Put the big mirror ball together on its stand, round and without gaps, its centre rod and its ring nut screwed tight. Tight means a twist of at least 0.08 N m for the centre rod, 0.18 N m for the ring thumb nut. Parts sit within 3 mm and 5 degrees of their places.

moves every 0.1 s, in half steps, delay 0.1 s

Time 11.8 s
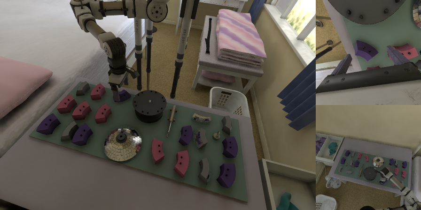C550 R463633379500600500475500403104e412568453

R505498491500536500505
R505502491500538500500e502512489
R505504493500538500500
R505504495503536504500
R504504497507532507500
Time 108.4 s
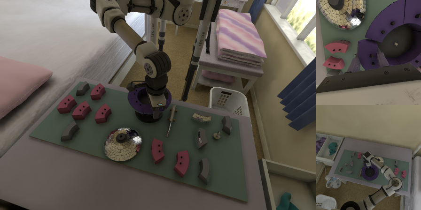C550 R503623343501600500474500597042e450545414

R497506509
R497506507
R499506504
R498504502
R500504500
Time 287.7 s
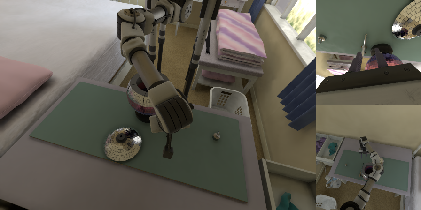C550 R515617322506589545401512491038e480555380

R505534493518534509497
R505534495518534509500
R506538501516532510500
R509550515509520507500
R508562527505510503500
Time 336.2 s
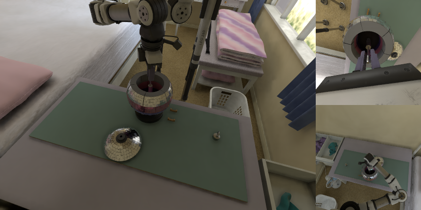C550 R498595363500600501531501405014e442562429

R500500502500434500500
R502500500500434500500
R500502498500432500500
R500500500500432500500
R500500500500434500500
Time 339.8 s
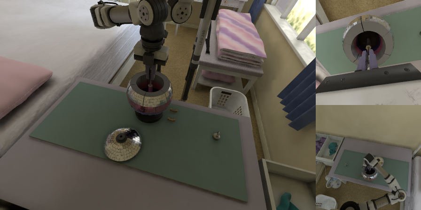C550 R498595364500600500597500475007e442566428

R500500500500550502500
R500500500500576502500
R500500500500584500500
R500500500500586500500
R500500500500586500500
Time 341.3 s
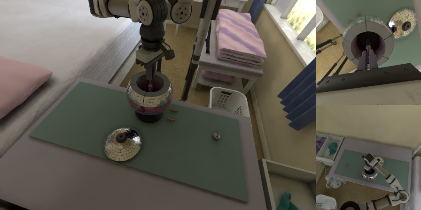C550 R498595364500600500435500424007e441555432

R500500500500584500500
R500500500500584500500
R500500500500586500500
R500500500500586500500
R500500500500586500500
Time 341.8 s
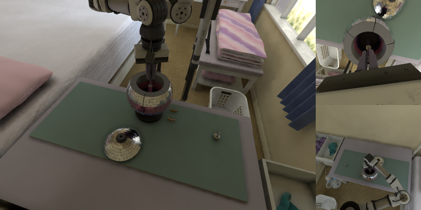C550 R498595364500600500401500487007e442550433

R500500500500568500500
R500500500500536500500
hold
hold
R500500500500500500507
hold
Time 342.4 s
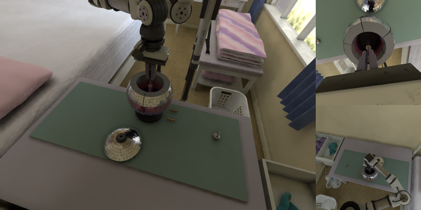C550 R498595364500600500403500525007e442546434

hold
hold
hold
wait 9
R500500500500486500500
R500500500500462500500
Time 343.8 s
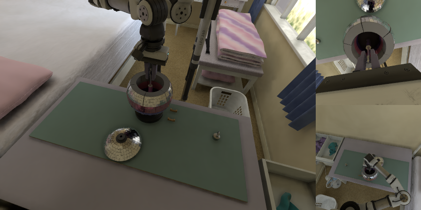C550 R498595364500600500403500525014e442546434

R500500500500442500500
R500500500500434500500
R500500500500432500500
R500500500500434500500
R500500500500434500500
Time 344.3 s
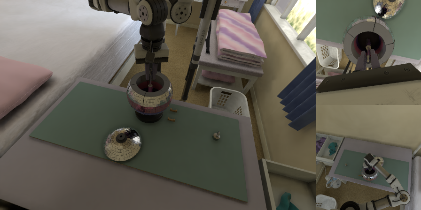C550 R498595364500600500403500474014e442549433

R500500500500434500500
R500500500500434500500
R500500500500434500500
R500500500500434500500
R500500500500432500500
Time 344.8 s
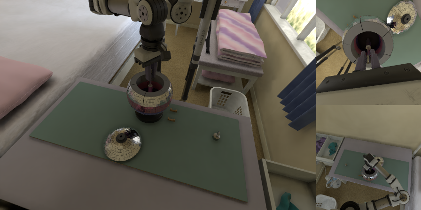C550 R498595364500600500433500426014e441553433

R500500500500432500500
R500500500500434500500
R500500500500434500500
R502500500500434500500
R502500500500434500500
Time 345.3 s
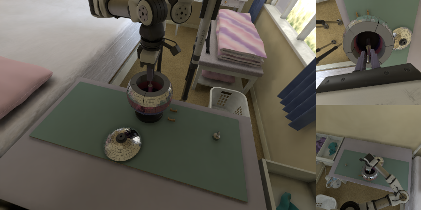C550 R498595364501600500485500401014e441556432

R500500500500434500500
R498500500502434500500
R500500500502434500500
R500502500500434500500
R500502500500434500500
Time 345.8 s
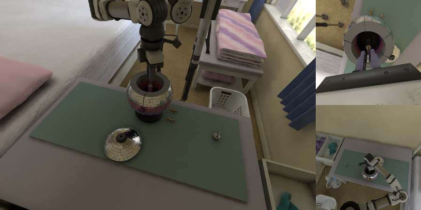C550 R498595364501600501542501409014e442558431

R500500500500434500500
R500498500500434500500
R500500500500432500500
R500500500500432500500
R500500500500434500500
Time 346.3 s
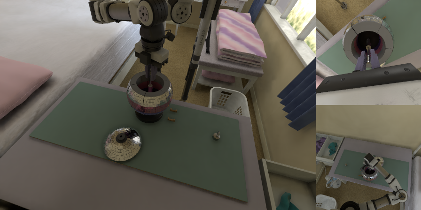C550 R498595364500600501585500448014e442561430

R500500500500448500500
R500500500500472500500
hold
hold
hold
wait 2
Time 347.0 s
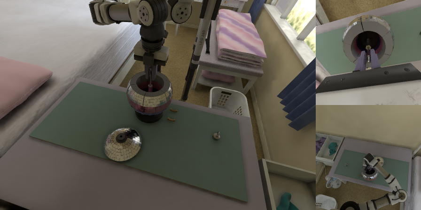C550 R498595364500600501597500475014e442562429

hold
R500500500500500500494
hold
R500500500500500500494
hold
R500500500500500500497
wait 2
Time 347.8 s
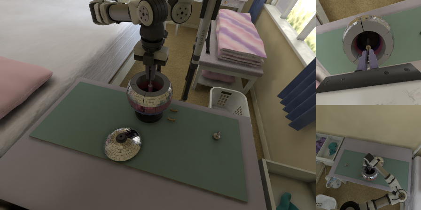C550 R498595364500600501597500475007e442562429

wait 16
R500500500500518500500
R500500500500550500500
R500500500500576502500
R500500500500584502500
R500500500500586500500
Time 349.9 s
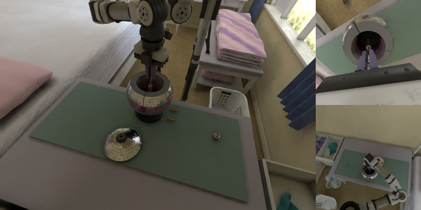C550 R498595364500600501585500448007e442560430

R500500500500586500500
R500500500500586502500
R500500500500586502500
R500500500500586500500
R500500500500586500500
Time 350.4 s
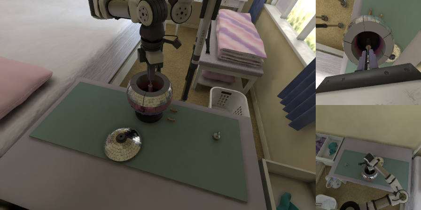C550 R498595364501600501527500404007e442556431

R500500500500586500500
R500500500500586502500
R500500500500584500500
R500500500500584500500
R500500500500586500500
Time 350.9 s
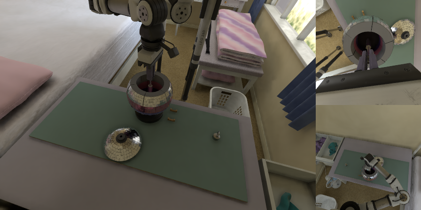C550 R498595364501600500455500411007e441551433

R500500500500586500500
R500500500500586500500
R500500500500586500500
R500500500500586500500
R500500500500586500500
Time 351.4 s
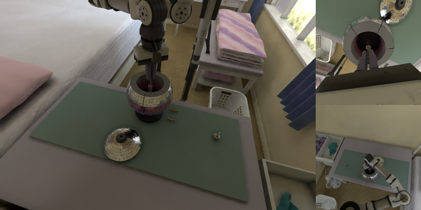C550 R498595364500600499406500466007e442546434

R500500500500586500500
R500500500500568500500
R500500500500536500500
hold
hold
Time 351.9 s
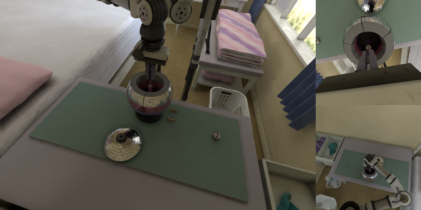C550 R498595364500600499403500525007e443540436

R500500500500500500507
hold
hold
hold
hold
hold
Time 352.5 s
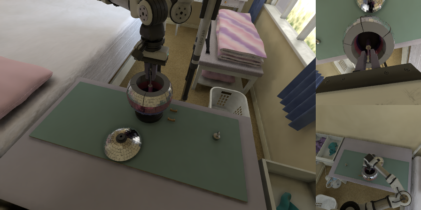C550 R498595364500600499403500526014e443540436

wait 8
R500500500500486500500
R500500500500462500500
R500500500500442500500
R500500500500434500500
R500500500500432500500
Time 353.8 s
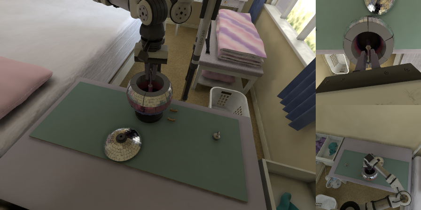C550 R498595364500600499400500498014e442542435

R500500500500434500500
R500500500500434500500
R502500500500434500500
R502500500500434500500
R500500500500434500500
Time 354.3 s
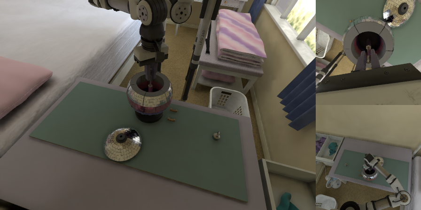C550 R498595364501600499418500443014e442546434

R500500500500434500500
R500500500500434500500
R500500500500434500500
R498500500500432500500
R500500500500432500500
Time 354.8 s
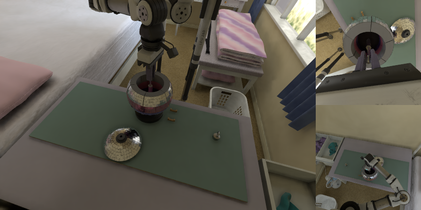C550 R498595364501600500462500407014e441550433

R500500498500434500500
R500500500500434500500
R498502500500434500500
R500502500500434500500
R500500500500434502500
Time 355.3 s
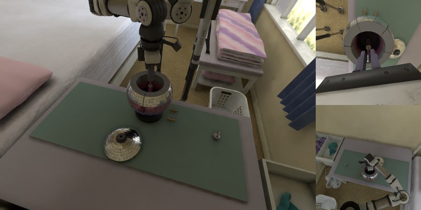C550 R498595364501600500520500402014e441554432

R500500500500434502500
R500500500502434500500
R500500500502434500500
R500500500500434500500
R500500502500434500500
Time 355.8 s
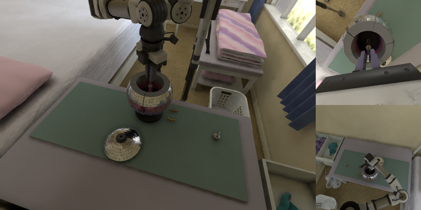C550 R498595364500600501570501429014e442556431

R500500502500432500500
R500500500500432500500
R500500500500448500500
R500500500500474500500
R500500500500492500500
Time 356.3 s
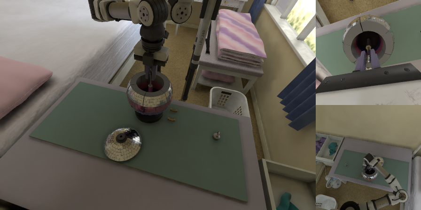C550 R498595364500600501596501473014e442559430

hold
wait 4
R500500500500500500494
hold
R500500500500500500494
hold
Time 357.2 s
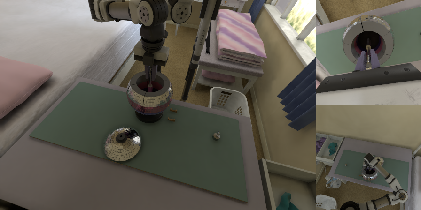C550 R498595364500600501597501474012e442559430

R500500500500500500497
hold
hold
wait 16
R500500500500508500500
R500500500500524500500
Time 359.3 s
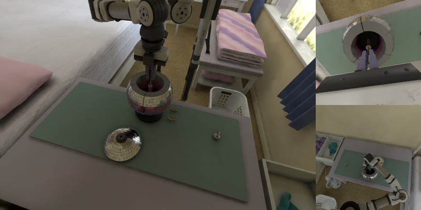C550 R498595364500600501597500474007e442559430

R500500500500536500500
R500500500500532500500
hold
hold
hold
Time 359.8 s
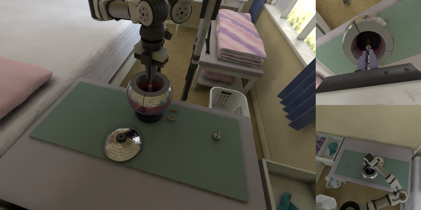C550 R498595364500600501589500455007e442558431

R500500500500500500507
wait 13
R500500500500500500494
hold
R500500500500500500494
hold
